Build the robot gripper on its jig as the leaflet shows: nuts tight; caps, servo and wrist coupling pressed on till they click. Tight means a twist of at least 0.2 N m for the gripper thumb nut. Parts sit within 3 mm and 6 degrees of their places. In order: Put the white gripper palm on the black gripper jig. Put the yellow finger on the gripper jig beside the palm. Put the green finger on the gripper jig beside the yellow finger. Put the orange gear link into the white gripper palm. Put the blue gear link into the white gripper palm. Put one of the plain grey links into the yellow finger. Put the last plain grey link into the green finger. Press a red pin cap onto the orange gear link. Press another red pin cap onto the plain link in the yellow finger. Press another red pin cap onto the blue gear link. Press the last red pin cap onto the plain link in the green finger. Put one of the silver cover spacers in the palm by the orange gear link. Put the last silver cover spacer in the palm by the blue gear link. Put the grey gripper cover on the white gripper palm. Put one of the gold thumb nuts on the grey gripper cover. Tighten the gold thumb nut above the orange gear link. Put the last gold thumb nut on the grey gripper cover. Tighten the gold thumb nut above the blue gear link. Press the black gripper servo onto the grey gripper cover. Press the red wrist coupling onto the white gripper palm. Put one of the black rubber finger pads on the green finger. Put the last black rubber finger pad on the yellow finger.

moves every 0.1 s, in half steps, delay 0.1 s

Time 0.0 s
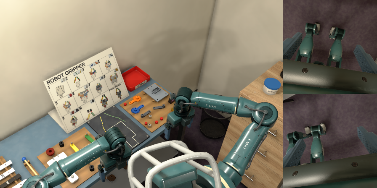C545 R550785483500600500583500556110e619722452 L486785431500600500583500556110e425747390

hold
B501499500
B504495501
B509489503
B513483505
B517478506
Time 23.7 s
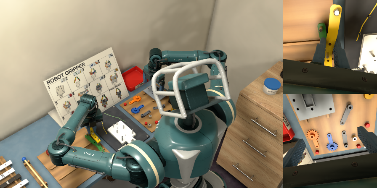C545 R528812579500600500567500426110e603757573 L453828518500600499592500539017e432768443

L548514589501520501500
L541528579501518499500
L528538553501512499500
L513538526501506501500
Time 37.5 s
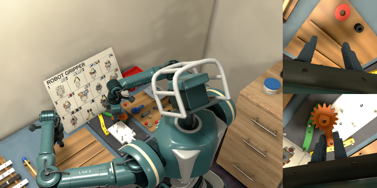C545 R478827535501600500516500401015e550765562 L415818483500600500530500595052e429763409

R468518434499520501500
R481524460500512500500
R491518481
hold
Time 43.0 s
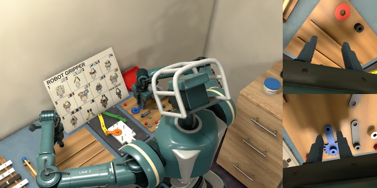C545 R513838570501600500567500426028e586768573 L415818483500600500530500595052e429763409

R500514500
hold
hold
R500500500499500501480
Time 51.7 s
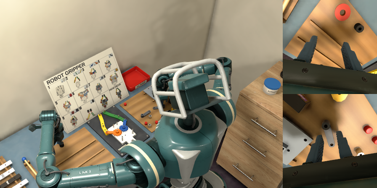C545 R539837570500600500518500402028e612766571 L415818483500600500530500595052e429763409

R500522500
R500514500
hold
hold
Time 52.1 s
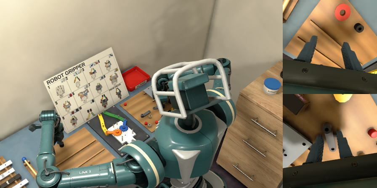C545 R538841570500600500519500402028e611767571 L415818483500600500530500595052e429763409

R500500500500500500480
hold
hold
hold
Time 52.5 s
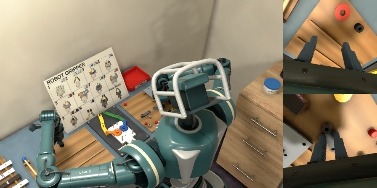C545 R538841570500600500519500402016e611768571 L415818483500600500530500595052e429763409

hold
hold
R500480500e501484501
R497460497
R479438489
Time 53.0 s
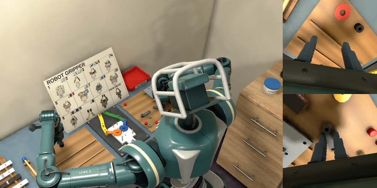C545 R538838570500600500519500402015e611766571 L415819483500600500530500595052e429763409

R458434479500502500500
R432450465500504500500
R414478452500506500500
R407494445500508500500
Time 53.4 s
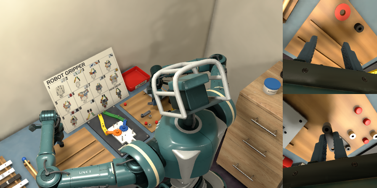C545 R528827564500600500517500401015e605763573 L415818483500600500530500595052e429763409

R406498446500508500500
R406498446500508500500
R404500445500508500500
R403500446501508501500e396498480
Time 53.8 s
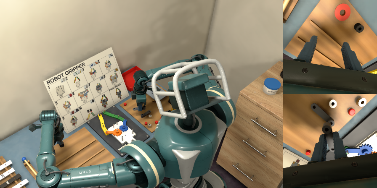C545 R508827553501600500511500401015e582764573 L415818483500600500530500595052e429763409

R404500447500508503500
R405498449500508503500
R407498448499508501500
R408500449500508500500
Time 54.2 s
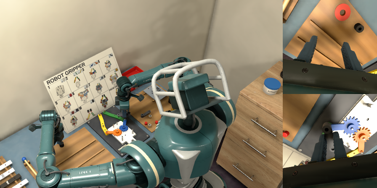C545 R488827541500600500505500400015e561764568 L415818483500600500530500595052e429764409

R414506452501506501500
R435516465501504501500
R460524477
R483518491
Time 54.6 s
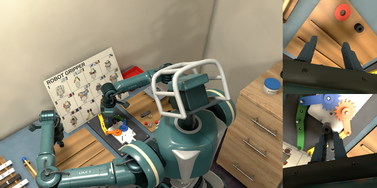C545 R472829532501600500501500400015e544766557 L415818483500600500530500595052e429764409

R494508497
hold
hold
R501504501500502500500
R500510503
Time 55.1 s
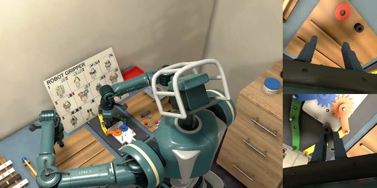C545 R471830531500600500501500400015e542767555 L415818483500600500530500595052e429764409

R501514501
R500514500
hold
hold
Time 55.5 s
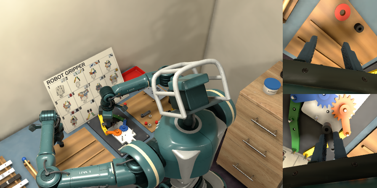C545 R471833532500600500500500400015e542769555 L415818483500600500530500595052e429764409

hold
R500508500
R500512500
R500510500
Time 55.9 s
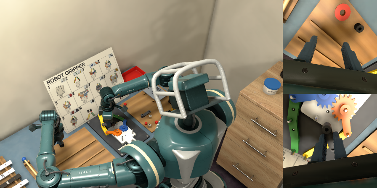C545 R471834532500600500500500400015e542769555 L415818483500600500530500595052e429764409

R500504500
hold
hold
R500510500
R500520500499502501500
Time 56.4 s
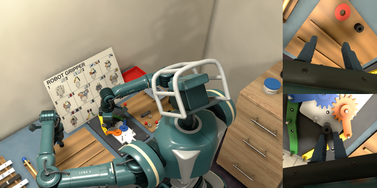C545 R471835532500600500500500400015e542770555 L415818483500600500530500595052e429764409

R500518500
R500506500500500500500
hold
hold
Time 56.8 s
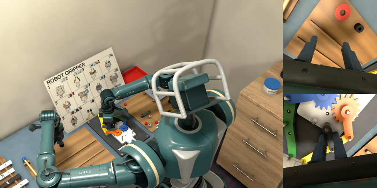C545 R471838532500600499499499400015e542771555 L415818483500600500530500595052e429764409

R500500500500500500515
R500500500500500500509
hold
hold
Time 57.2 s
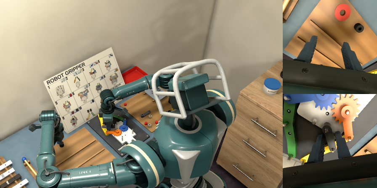C545 R471838532500600499500499400027e542771555 L415818483500600500530500595052e429764409

R500498500
R500484500
R504466502
R524450513500492500500
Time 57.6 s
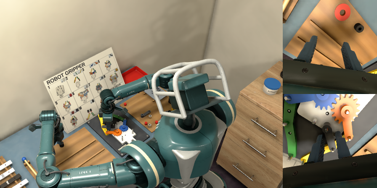C545 R471837532500600499500499400024e542771555 L415818483500600500530500595052e429764409

R546446526500482500500
R567462536500474500500
R581484539499468499500
R581498539499466499500
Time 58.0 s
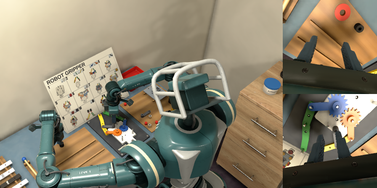C545 R480827536500600500511500401024e550765562 L415818483500600500530500595052e429764409

R577502538500464500503
R574502538500464500500
R574502538501466499496
R577502538501466499500
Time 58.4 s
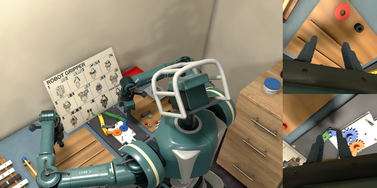C545 R496827545499600500536500407027e567764570 L415818483500600500530500595052e429764409

R579504538499464499500
R579514538499466499500
R572524536500470500500
R547532524500480500500
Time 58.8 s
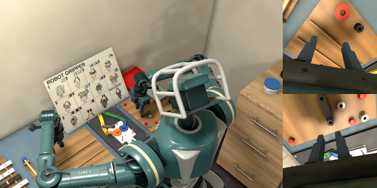C545 R512828553500600500558500419023e584764574 L415818483500600500530500595052e429764409

R524532513501488499500e518506499
R508522503e503498500
R501508501e497498500
hold
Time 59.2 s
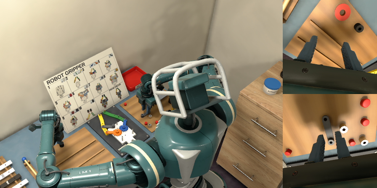C545 R519834556500600500567500425023e591765574 L415818483500600500530500595052e429763409

hold
R498512504497498500500
R497526506
R498534504
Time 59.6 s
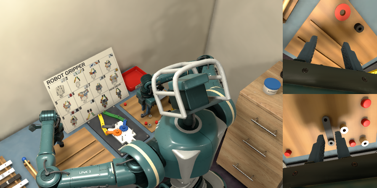C545 R519835557500600500567500426023e591766574 L415818483500600500530500595052e429763409

R499532501
R500520500
hold
hold
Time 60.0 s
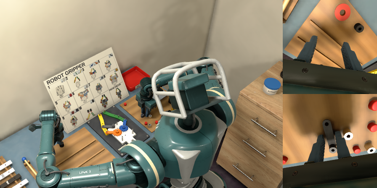C545 R519841557500600499567499426023e590769573 L415818483500600500530500595052e429763409

R503500500500500500485
hold
R500500500
hold
hold
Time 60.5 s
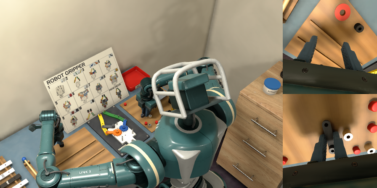C545 R519841557500600499567499426016e590769573 L415818483500600500530500595052e429763409

hold
R500480500
R494458497500498500500
R478438488500490500500
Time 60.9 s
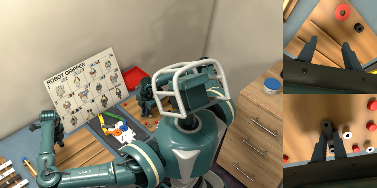C545 R519838557500600499567499426015e590768574 L415818483500600500530500595052e429763409

R461434479500480500500
R444452476501470499500
R434476477500464500500
R434492477500460500500
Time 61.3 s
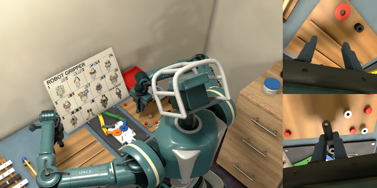C545 R510827553501600500578499438015e583763574 L415818483500600500530500595052e429763409

R439496475500460500500
R437498474500460500500
R434500474501460501500
R433504472501462501500
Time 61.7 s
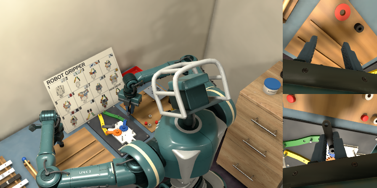C545 R496827548501600500593499463015e569763571 L415818483500600500530500595052e429763409

R433508472499464501500
R446516477499472501500
R464524485500482500500
R483518494501492501500
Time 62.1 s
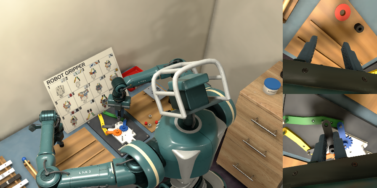C545 R484829542501600499599499486015e556765565 L415818483500600500530500595052e429763409

hold
R500500500
hold
hold
R499504501
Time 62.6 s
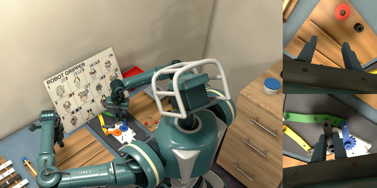C545 R483831542500600500599500488015e554766564 L415818483500600500530500595052e429763409

R496510501499498499500
R496514501
R499514501500500500500
R501510501
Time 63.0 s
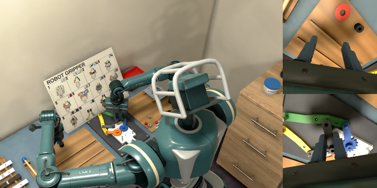C545 R482833542501600499599499489015e553767563 L415818483500600500530500595052e429763409

hold
R500500500
hold
R500500500
R500506500
R500512500
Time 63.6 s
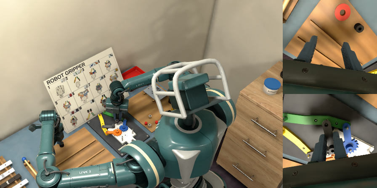C545 R482834542501600499599499489015e553768563 L415818483500600500530500595052e429763409

R500510500
hold
hold
R501512499
R501520499
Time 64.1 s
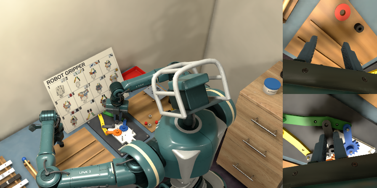C545 R482835542501600500599499489015e553768563 L415818483500600500530500595052e429763409

R501516499
hold
hold
R500500500500500500514
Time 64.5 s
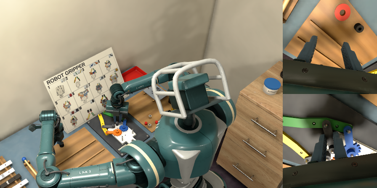C545 R482838542501600499599499488015e553770563 L415818483500600500530500595052e429763409

R500500500499500499509
hold
hold
R500496500
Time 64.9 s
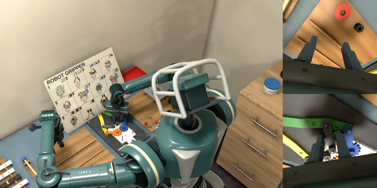C545 R482838542501600499599499488024e553770563 L415818483500600500530500595052e429763409

R500482503
R502466511
R512458539501502501500
R520462569501504501505
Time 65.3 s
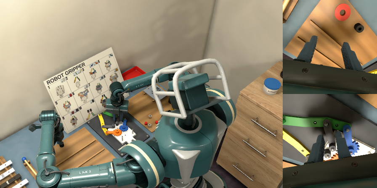C545 R482834543501600499599499488024e553768564 L415818483500600500530500595052e429763409

R527476590500506500500
R528494597500506500500
R527510598500506500500
R524520590501506501500
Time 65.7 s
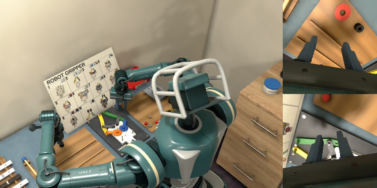C545 R487829560500600499599499485029e561765568 L415818483500600500530500595052e429763409

R518528563
R512532533501502499503
R505522511
R500508503500500500495
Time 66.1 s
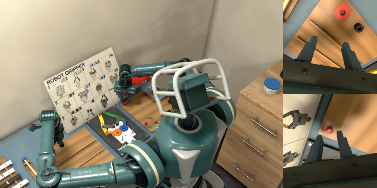C545 R491835574500600500598500482032e565768569 L415818483500600500530500595052e429763409

hold
hold
hold
hold
R500510500
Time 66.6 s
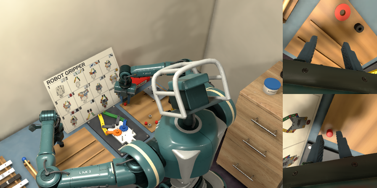C545 R491836574500600500598500482027e565768569 L415818483500600500530500595052e429763409

R501518501
R501524501
R500522500
R500514500
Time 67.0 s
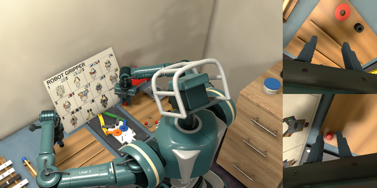C545 R491839574500600499598500482027e565770569 L415818483500600500530500595052e429763409

R500506500
hold
R500500500501500499480
hold
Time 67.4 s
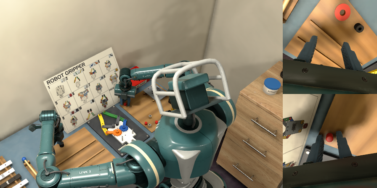C545 R491841574500600500598500482027e565771568 L415818483500600500530500595052e429763409

hold
hold
hold
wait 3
R500482500e503482503
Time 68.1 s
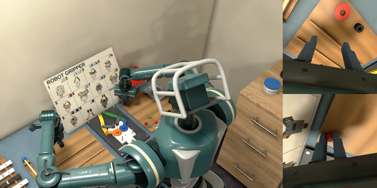C545 R491840574501600500598499482014e564770568 L415818483500600500530500595052e429763409

R499462496
R488444473
R478442444
R464458421500500500500
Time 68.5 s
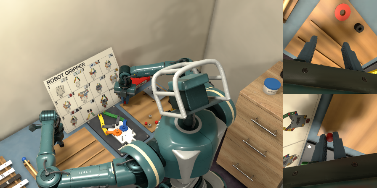C545 R491834572501600500598499482014e564766569 L415818483500600500530500595052e429764409

R455480408
R452494399
R455498397
R458498397
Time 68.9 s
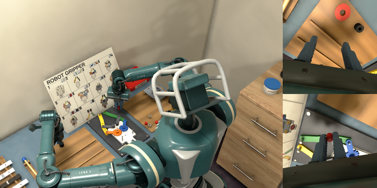C545 R482828554501600500598499482014e555764565 L415818483500600500530500595052e429764409

R458500400
R458504402
R462510407
R471518431
